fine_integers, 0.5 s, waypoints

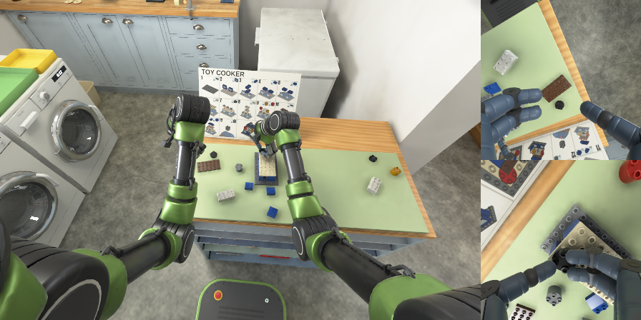R 649 -33 71, 2 0 -100, -67 -75 -2, 11, tips 0 -14 128, 12 14 130, -12 14 130. L 542 226 186, 0 0 -100, 49 87 0, 44, tips 0 31 129, 12 -30 130, -12 -30 131. Base. Camera 104 6 793, 56 5 -83, 9 -100 0
64871,-3264,7062,-29233,11147,-320,1118,0,-1401,12816,1151,1425,12969,-1152,1430,13005,54160,22639,18555,7933,30386,-65,4367,0,3114,12950,1151,-2958,13036,-1151,-2967,13065,0,0,0

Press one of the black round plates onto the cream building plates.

64868,-3258,5939,-29493,11243,-61,0,0,-1067,12763,1151,1069,12980,-1152,1122,12909,54255,22671,18511,7934,30394,-70,4397,0,3128,12949,1151,-2968,13026,-1151,-2961,13037,-4,3,1
